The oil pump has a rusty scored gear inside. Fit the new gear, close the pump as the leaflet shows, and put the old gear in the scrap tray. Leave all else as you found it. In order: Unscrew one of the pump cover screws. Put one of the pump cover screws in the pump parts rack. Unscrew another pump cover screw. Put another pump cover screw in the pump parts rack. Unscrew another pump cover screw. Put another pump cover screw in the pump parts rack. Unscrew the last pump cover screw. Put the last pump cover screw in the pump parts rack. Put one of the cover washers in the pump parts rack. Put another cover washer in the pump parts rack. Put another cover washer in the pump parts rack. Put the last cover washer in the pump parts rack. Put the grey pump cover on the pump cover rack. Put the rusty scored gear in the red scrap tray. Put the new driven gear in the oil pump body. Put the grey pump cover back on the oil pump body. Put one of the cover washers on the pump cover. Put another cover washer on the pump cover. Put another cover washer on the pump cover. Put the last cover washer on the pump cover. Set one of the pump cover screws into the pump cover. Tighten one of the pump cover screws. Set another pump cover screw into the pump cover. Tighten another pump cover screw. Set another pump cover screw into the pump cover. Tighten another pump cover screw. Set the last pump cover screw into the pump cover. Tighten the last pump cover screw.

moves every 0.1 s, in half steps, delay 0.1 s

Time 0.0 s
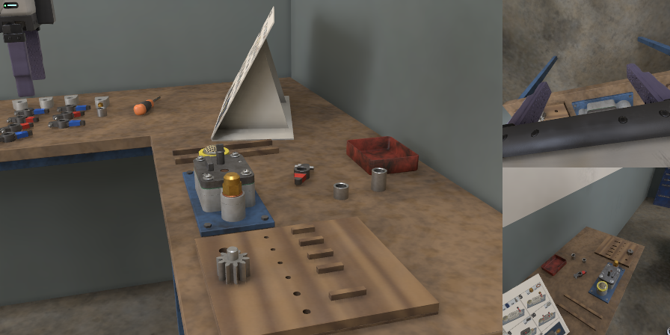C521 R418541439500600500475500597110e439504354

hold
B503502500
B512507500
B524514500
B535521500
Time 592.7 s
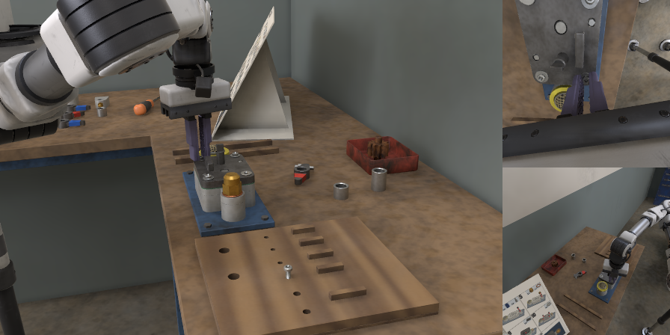C521 R474580467501600500413501451010e469512377

R500500500500500500505
hold
hold
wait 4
R498494499500500500504
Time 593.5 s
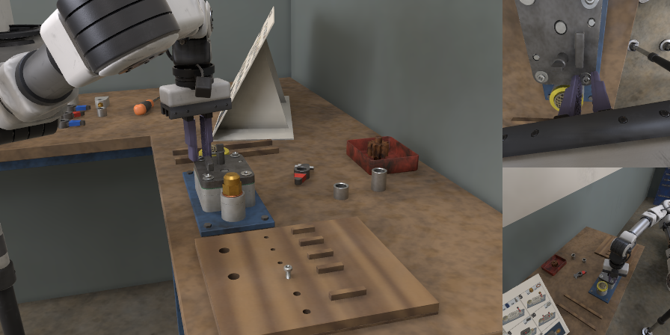C521 R474580467501600500413501451015e469512377

R498484499
R501470498
R502460494499496502500
R507454481499482502500
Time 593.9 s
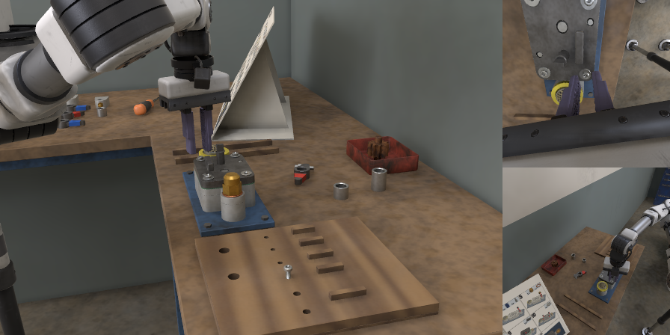C521 R474576467501600500413501450019e468511377

R514456466500462500500
R522468450500432500500e483558458
R527484441500410500500e488582455
R530496438500402500500e489590459
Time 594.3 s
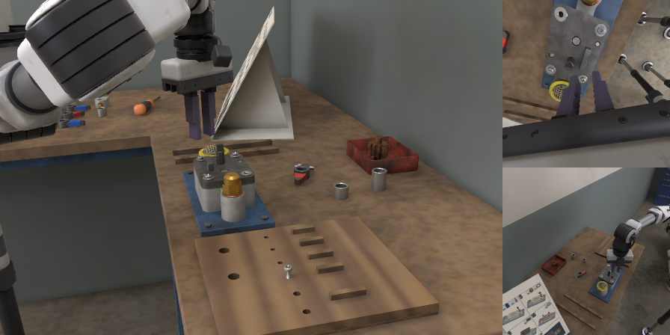C521 R477568459500600500437500422019e464516370

R530500438498402499500e475566462
R530502438498400499500e456526465
R530500438498400499500e441496465
R530500436500400500500e445502468
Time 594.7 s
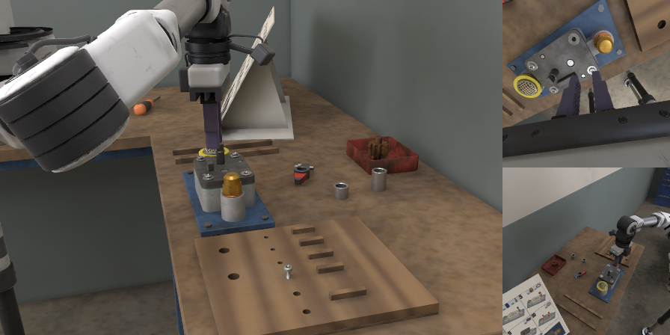C521 R483567445500600500504500400019e458530362

R528504435500400500500e448506471
R530504436500400500500e443492474
R528504437501398498500e439478479
R528504437501398498500e442474484
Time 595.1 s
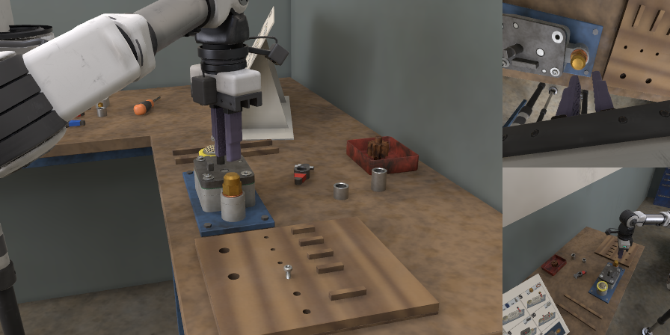C521 R489568431499600500569501428019e446529356

R530504438500398500500e449476488
R532506438498398499500e461486491
R531506440498396499500e469498491
R532504438501396498500e475506491
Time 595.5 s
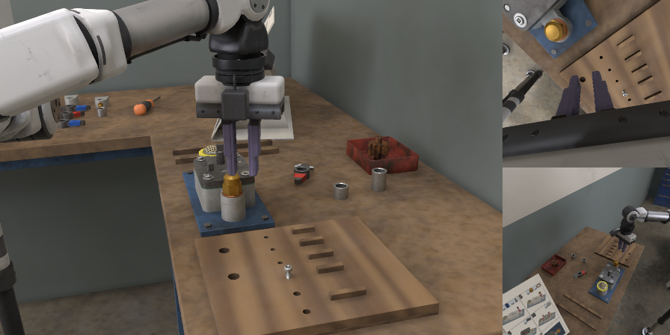C521 R495569418500600500600500494019e435525353

R530504436500398500500e477508492
R533506434500398500500e478496496
R532508436500398500500e483504495
R530512438500396500500e491522493
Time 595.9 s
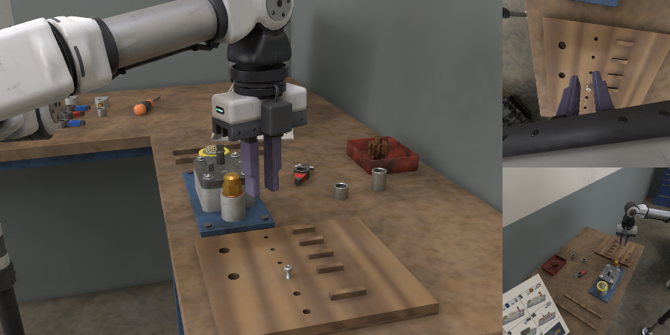C521 R503570403499600500571500571019e430526351

R527520439498396499500e491512495
R522536450498398499500e491518493
R518550464499400498500e498536493
R510562478500416500500
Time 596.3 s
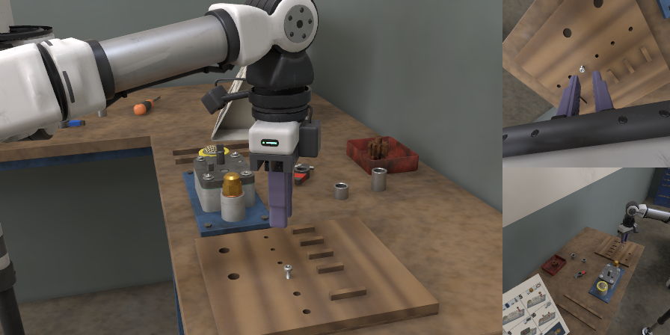C521 R507576393500600500513500599019e429529351

R506562487500438500500
R501550496500466500500
R500538500
R501524502498498499500
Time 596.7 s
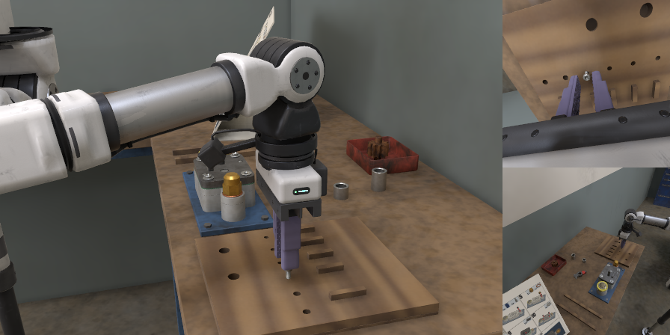C521 R508588390500600500475500597019e428539349

R501514502
hold
R500502500
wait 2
R500500500500500500481
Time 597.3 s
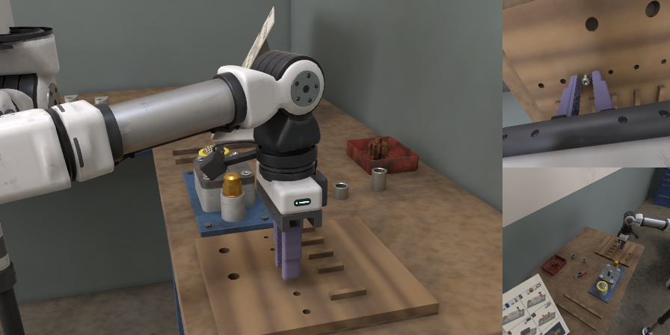C521 R508590390500600499475501597019e429540349

hold
hold
hold
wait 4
R500494500
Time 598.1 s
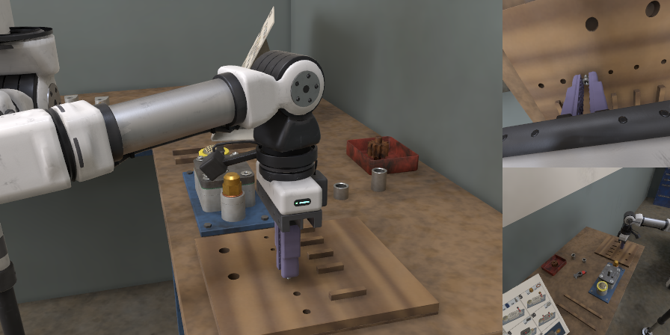C521 R509590390500600499475501597010e429540349

R500488500
R500478500
R500468500
R500456500
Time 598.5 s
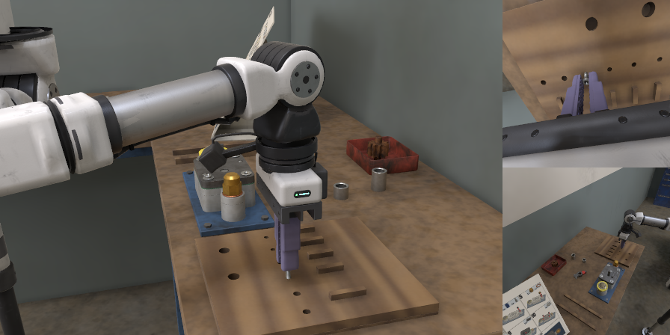C521 R508587390500600499475501597010e429539349

R499446502
R498436508502494501500
R497430518502486501500
R490434537500476500500
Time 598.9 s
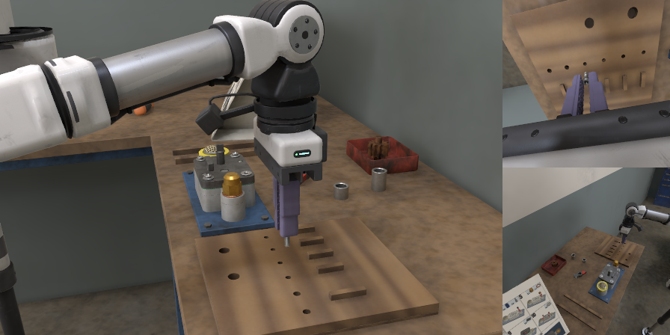C521 R508573392500600500470500595010e430532350

R484442558500468500500
R480460578500464500500
R480476588500464500500
R477490591500466500500
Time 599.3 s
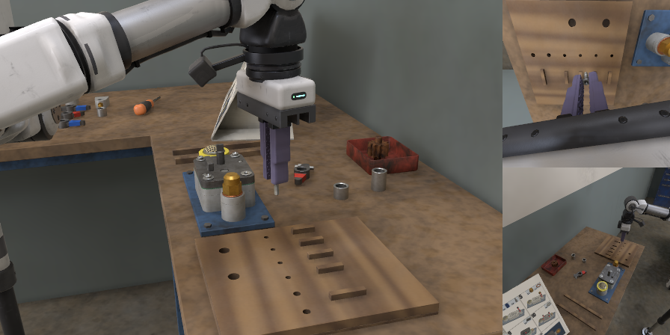C521 R505564405500600500451501587010e434528352

R474494592500466500500
R475498591502464501500e548488520
R477500591501464502500e553486525
R477504591502466501500
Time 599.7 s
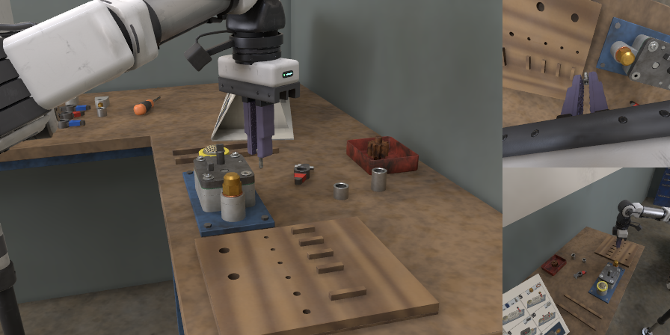C521 R500563424500600500430500571010e443526356

R479508592500466500500
R481512584500464500500
R482518572500466500500
R488528551502472501500
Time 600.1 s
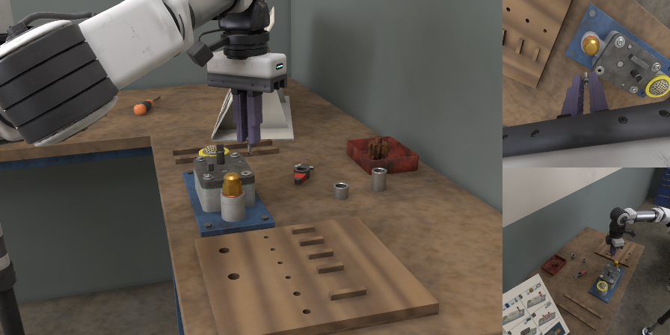C521 R496566445500600499413501548010e459524364

R493538531502480501500
R496538513e510514503
R497530503
R499520498
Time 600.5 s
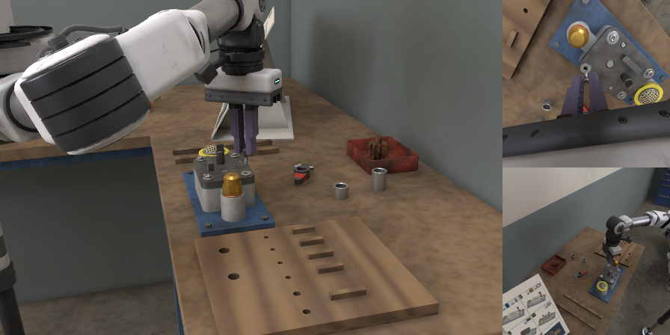C521 R495572449500600500409500540010e463527366

R501512498
R501504498
hold
hold
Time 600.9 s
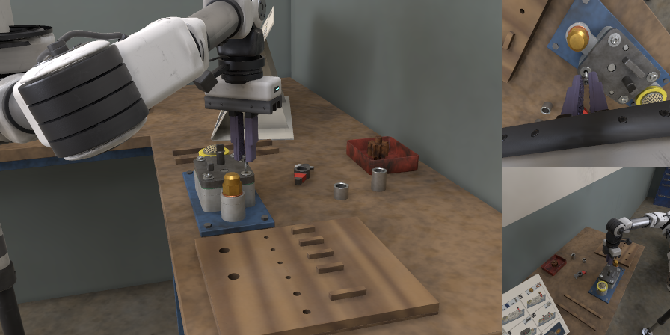C521 R495574449500600500409500541010e462528365

hold
R500502500
R500504500
R500506500
R500506500
R500506500
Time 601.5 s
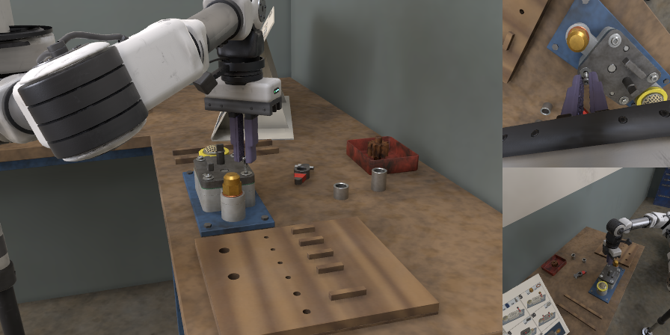C521 R495575448500600500409500541010e462529365

R501506498
hold
hold
hold
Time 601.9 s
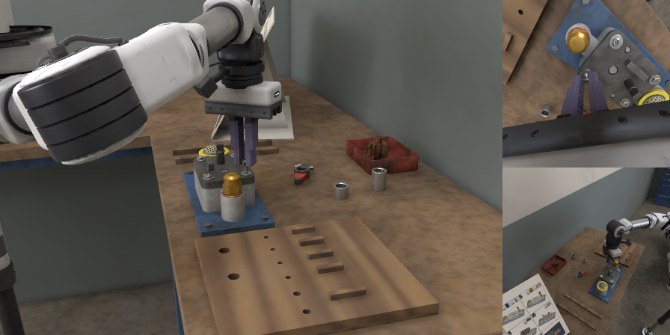C521 R495576448500600500409500541010e462529365

R500502500
R500506500
R498508499
R498506499
R500506500
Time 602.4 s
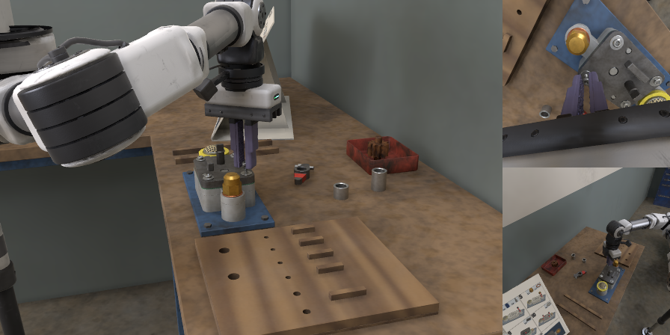C521 R494577448500600500409500541010e462530364

R500506500
R500508500
R500508500
R500506500
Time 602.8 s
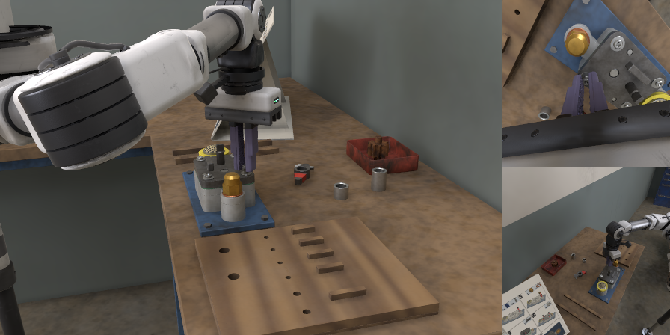C521 R494579448500600500409500541010e462531364

R500506500
hold
hold
R500502500500510500500
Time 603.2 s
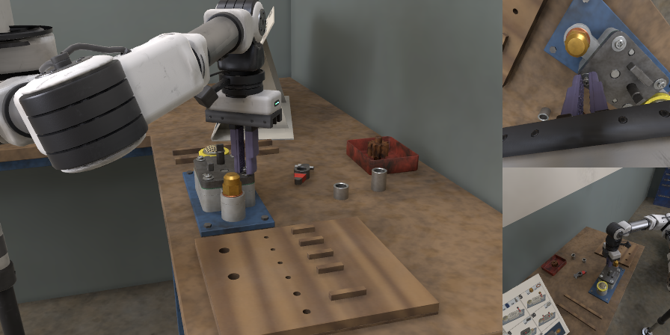C521 R495580448500600500409500541010e462531364

R498500499500524500500
R498502499500546500500
R498502499499568502500
R500502500499590502500
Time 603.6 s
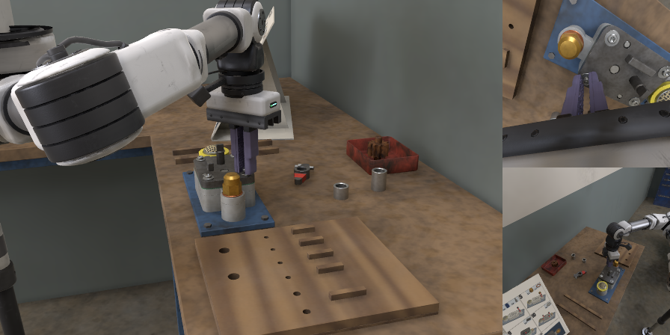C521 R495580448501600500421500561010e462530364

R500502500500602500500e488456505
R500502500500608500500e484452504
R500502500500610500500
R501502498500610500500
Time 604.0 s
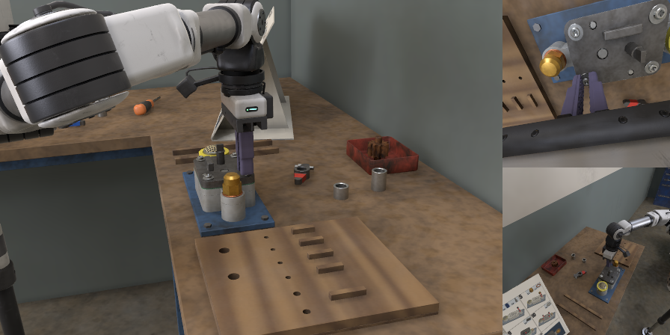C521 R494580448500600500493500600010e459519365

R501502498500610500500e495486503
R501502498500610500500e498494501
R501502498500610500500e502508499
R501502498500610500500e500500500
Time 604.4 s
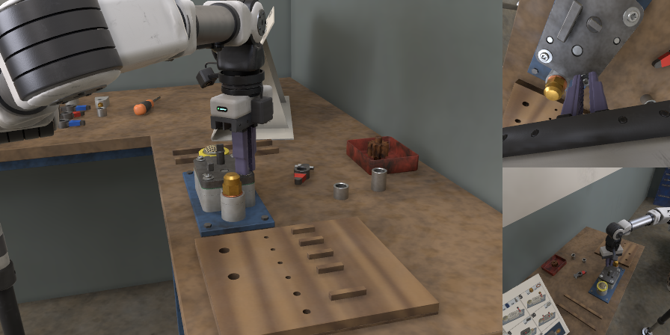C521 R494580448500600500559500581010e458517366

R501502498500610500500e500502500
R501502498500610500500e499498502
R501502498499610502500e502506501
R499502498499610502500e502504501
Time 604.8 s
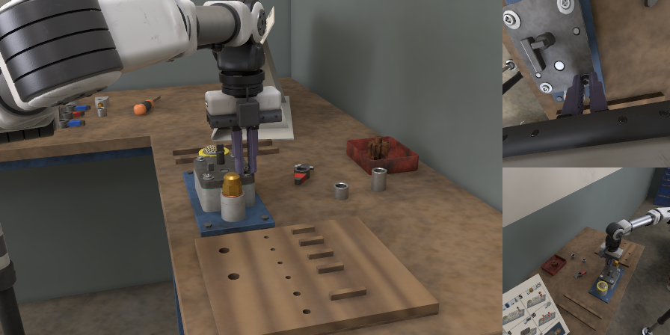C521 R494580449500600501600500504010e458517366

R499502498498610499500e499496502
R499502498498610499500e500500500
R499502498500610500500e498492501
R499502498499610502500e501502498
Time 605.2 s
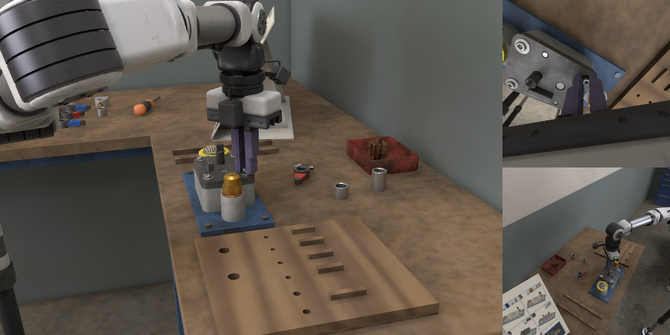C521 R494580449500600500579500438010e458517366

R499502498499610502500e500498500
R499502498499610502500e502510499
R499502498500610500500e500500500
R498502499500610500500e500502500
